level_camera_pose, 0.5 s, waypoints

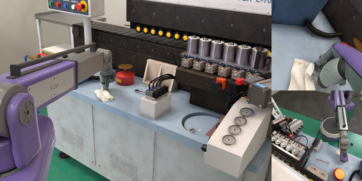R -148 616 1382, 0 100 -4, 7 4 100, 0, tips 16 44 121, 24 58 122, 6 54 122, -8 30 72, -17 31 63. Camera 669, 1 41 91, 100 -2 0
R463654596500600496507504600000t500500500i500500500m500500500r500500500l500500500

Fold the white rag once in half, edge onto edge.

R465651596500600496507504600003t499494501i500501500m500504501r500501505l499501506
